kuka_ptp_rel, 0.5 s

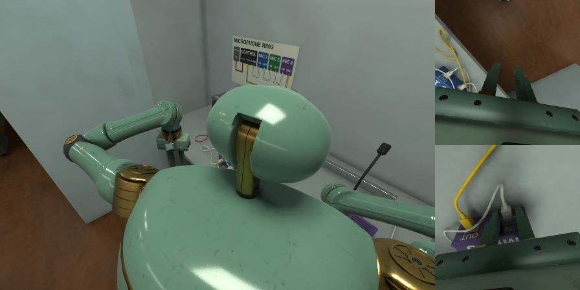R joints 85 57 -100 138 90 -103 150, 361 -230 845, 15 -9 -98, 56 83 1, 28. L joints 69 79 -46 135 143 -130 117, 347 334 998, 0 0 -100, -26 97 0, 27. Torso joints 281. Base. Camera -118 -41 1507, 73 32 -60, 38 -92 -2

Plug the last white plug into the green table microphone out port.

R: PTP_REL {A1 5.60, A2 -2.85, A3 0.80, A4 1.38, A5 8.45, A6 -4.49, A7 4.01}
R: GRIP(18.7)
L: PTP_REL {A1 -0.19, A2 0.15, A3 0.10, A4 -0.08, A5 -0.17, A6 0.21, A7 -0.36}
